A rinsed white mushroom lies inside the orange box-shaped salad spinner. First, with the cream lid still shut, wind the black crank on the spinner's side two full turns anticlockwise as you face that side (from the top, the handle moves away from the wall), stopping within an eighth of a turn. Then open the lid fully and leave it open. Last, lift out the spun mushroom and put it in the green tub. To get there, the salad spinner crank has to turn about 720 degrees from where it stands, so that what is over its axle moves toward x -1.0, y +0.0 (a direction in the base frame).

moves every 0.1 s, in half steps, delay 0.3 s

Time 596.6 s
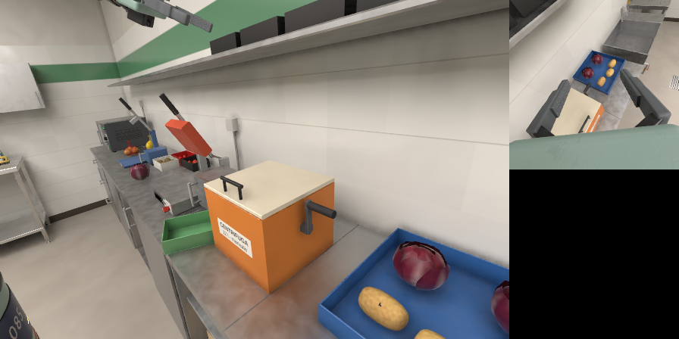C520 R478474375584550478473502404080e381409314

hold
R500502500
R500510500e500512500
R500522500e500524500
R498536498e498538500
R498544498e500544500
R498556498e504548502
R500556500e504548502
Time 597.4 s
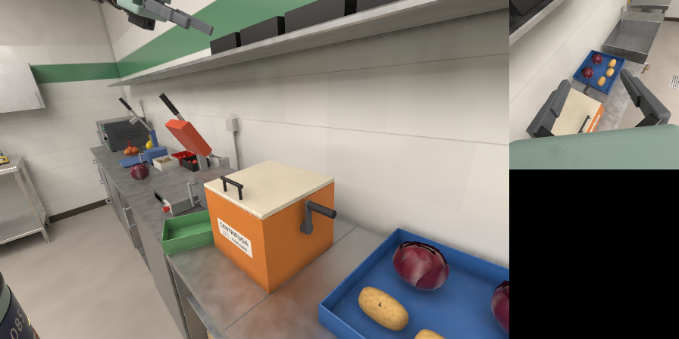C520 R478476375584550478473502404080e381413314

R502552500e502548502
R500546500e500548500
R498546500e500548500
R498548500e500548500
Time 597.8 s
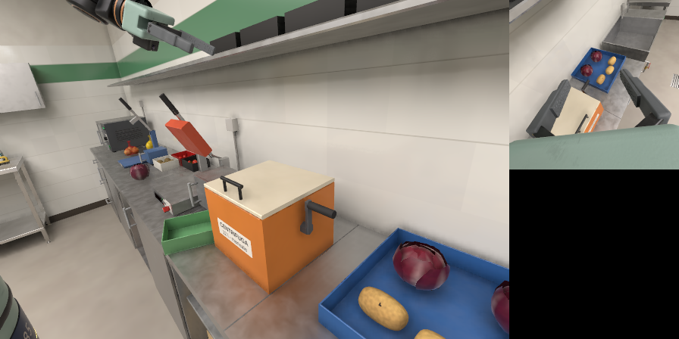C520 R478487375584550478473502404080e382422314

R500548500e502548500
R500546500e500548500
R500546498e500548500
R500548498e500548500
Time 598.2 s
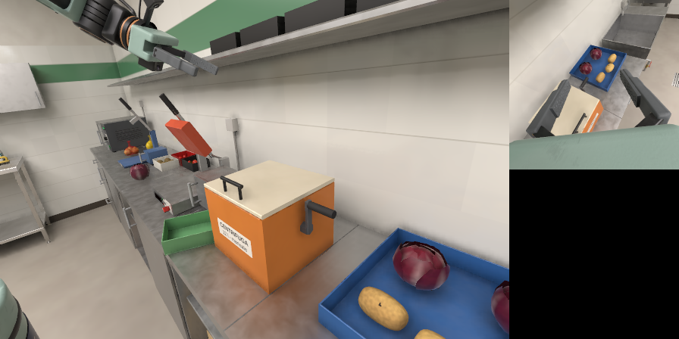C520 R478496375584550478473502404080e382431314

R500546500e500548500
R500548500e500548500
R500546500e500548500
R498546500e500548500
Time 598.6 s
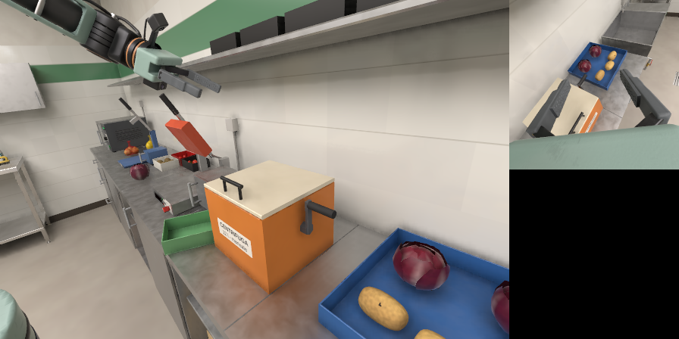C520 R478505375584550478473502404080e382440314

R500544500e498548500
R500546500e498548500
R500546498e500548500
R498542500e498546498
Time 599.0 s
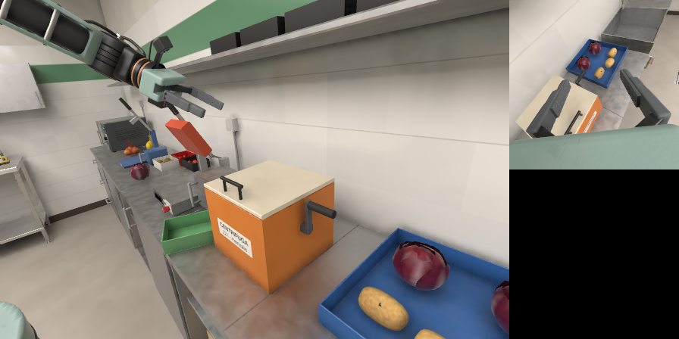C520 R478514375584550478473502404080e382449314

R500532498e494544499
R500518500e494530499
hold
hold
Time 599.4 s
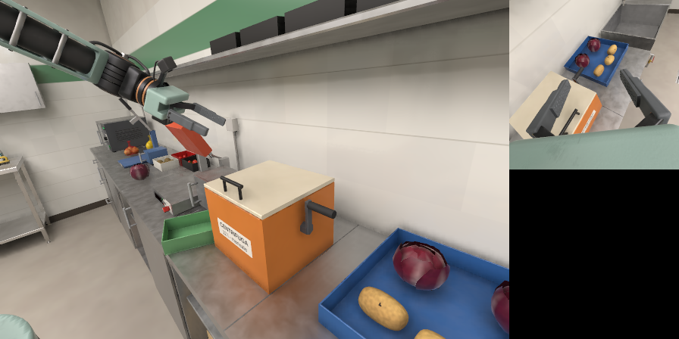C520 R478522375584550478473502404080e381458314

hold
hold
hold
hold
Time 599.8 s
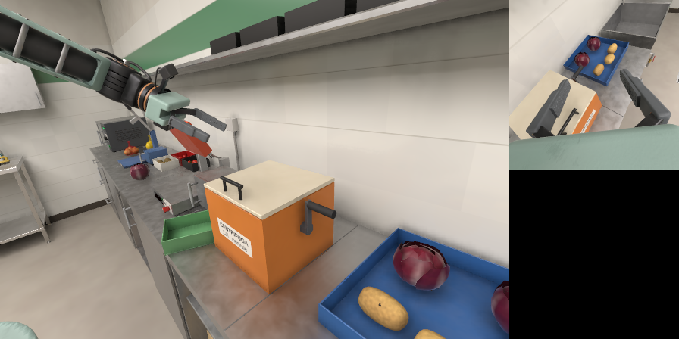C520 R478523375584550478473502404080e381459314

R516516503512500505470
R535534507525500510500
R561558511542500517500
R580572515552500522500
R592584520561502529500
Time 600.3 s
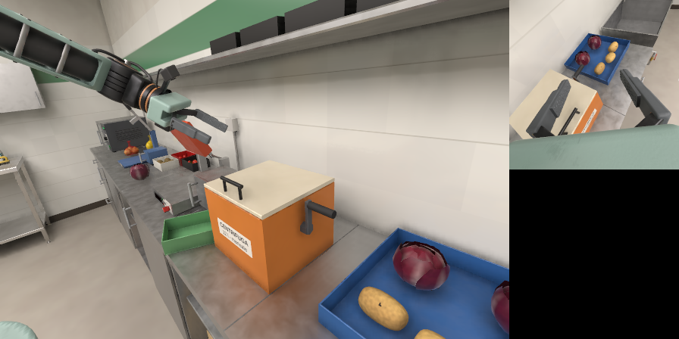C520 R480526376582554481473508404074e383460313

R598588522565504535500
R600590522566508539500e620544466
R600588522564510543500
R600588522562510547500
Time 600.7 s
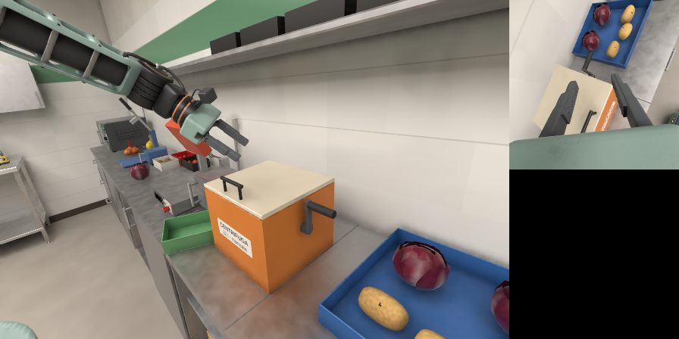C520 R496541380571570502467536413050e396463311

R598586522558510547500
R594582520552512548500
R584574517544510542500
R569558512528506528500
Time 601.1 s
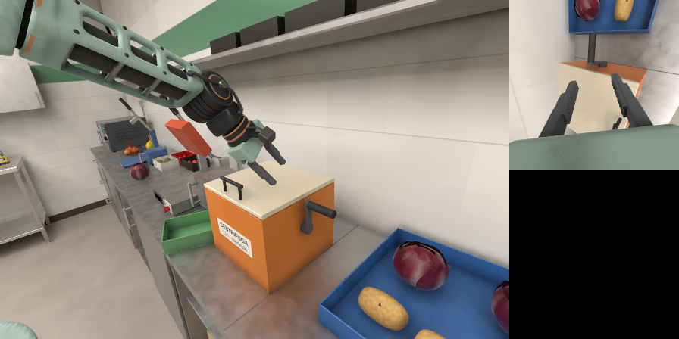C520 R515557384550582528448554434050e423477302

R553542508513502513500
R528522504
hold
R502502498
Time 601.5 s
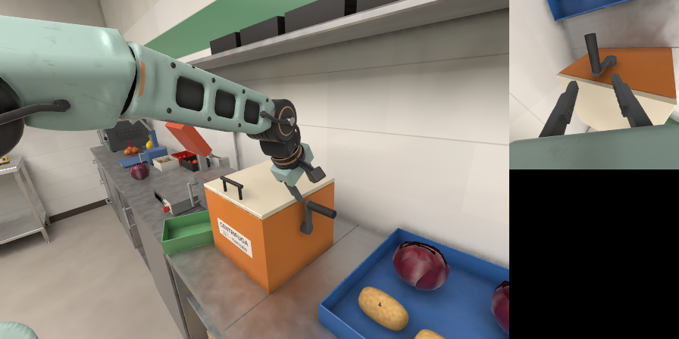C520 R528569386535583543434554448050e442495296

hold
hold
R510520505500500500496
R523542508498500502500
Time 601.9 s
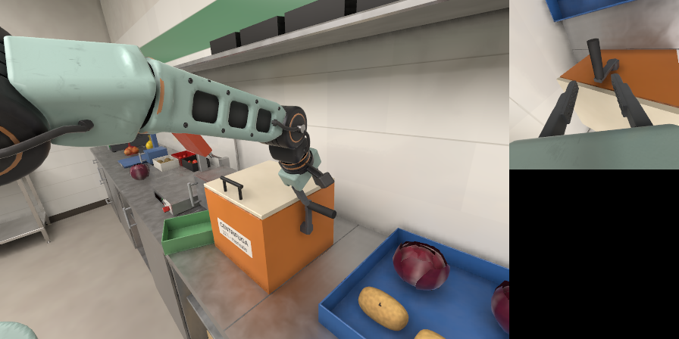C520 R530570386535583543434554448050e443497296

R533564513
R537572513498500502506
R535572511
R533566511498502500500
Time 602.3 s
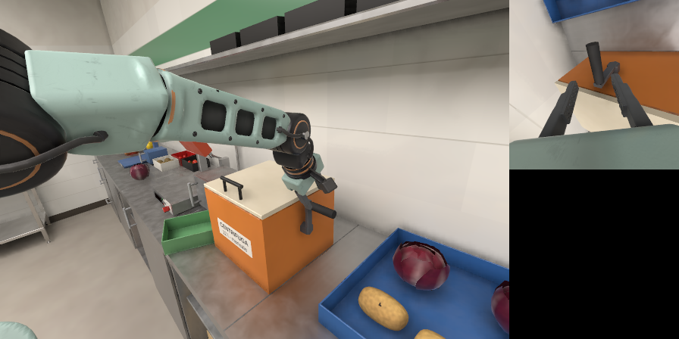C520 R533577388534584542434553447047e447502299

R527552510
R519538506498500502500
R510518503
hold
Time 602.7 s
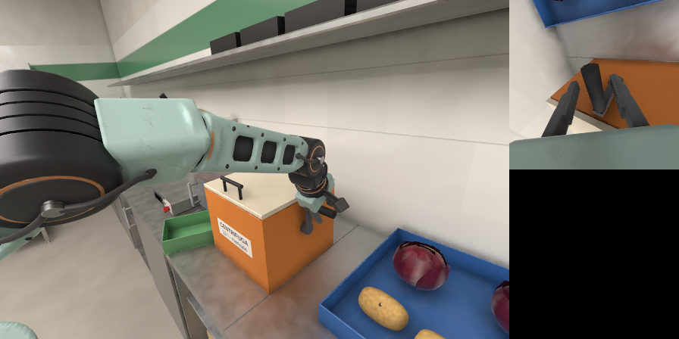C520 R540590390533585541433552447046e453511304

hold
R498498500500500498460
R500500498500500500460
R498500500500500500460
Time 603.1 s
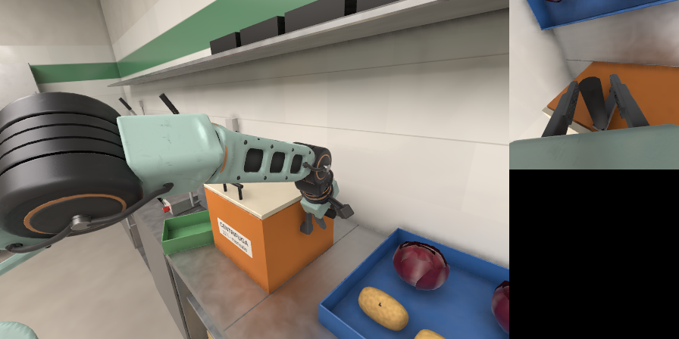C520 R541592390532585541433551447046e454514305

hold
R498498500500500500460
hold
R498500496
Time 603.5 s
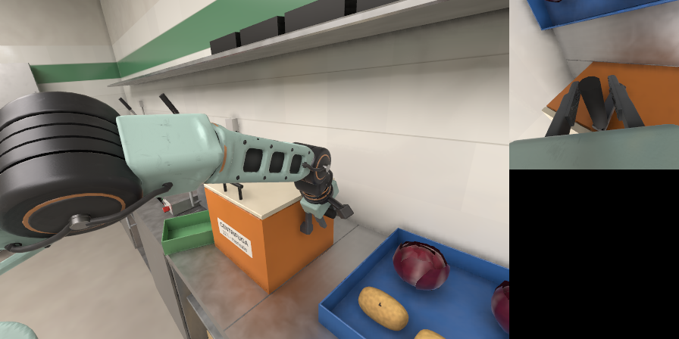C520 R541592390533585541433551447022e454514305

R483500485e494488478
R463504471e487474465
R446516456e478462456
R437532449e476462456
R438552451e481470463
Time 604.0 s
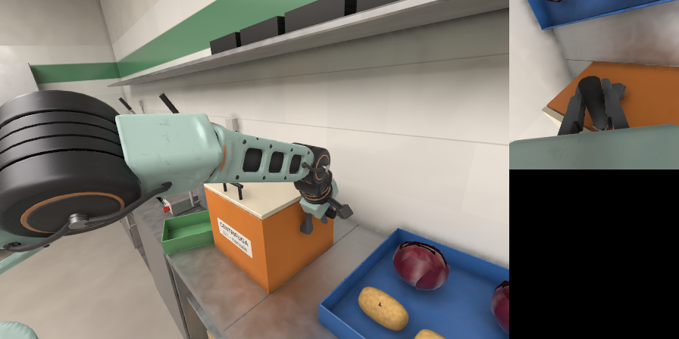C520 R540592390533585541433552447022e453512302

R444572455e488484475
R457582466e499500488
R470592476e510520503
R487594489e521536516
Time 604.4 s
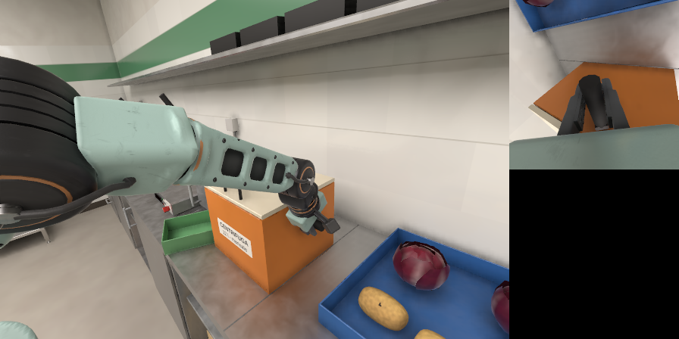C520 R530598381533585542433552447022e450506295

R502598502e530550526
R519594514e535562531
R532586525e537574535
R545574536e537584537
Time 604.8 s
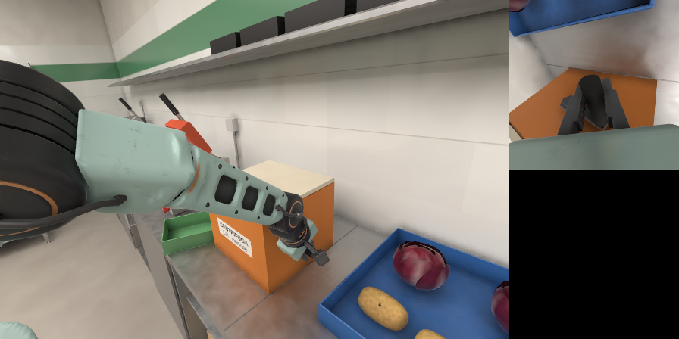C520 R525614378533585542433552447022e452511297

R554562544e535590539
R565546551e532594543
R571526558e524592548
R573502560e519586555
